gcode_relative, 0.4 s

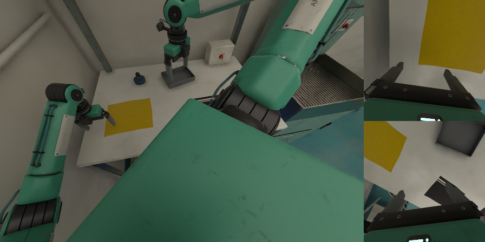R 376 -452 244, 0 0 -100, 0 -100 0, 110. L 582 -84 77, 0 1 -100, -69 -72 0, 110. Camera 93 -60 584, 30 -44 -85, -83 -56 0

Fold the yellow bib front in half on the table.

T1 G91 G1 X8.0 Y-11.7 Z-6.6 A2.0 B-1.0 C-4.6 S110.0
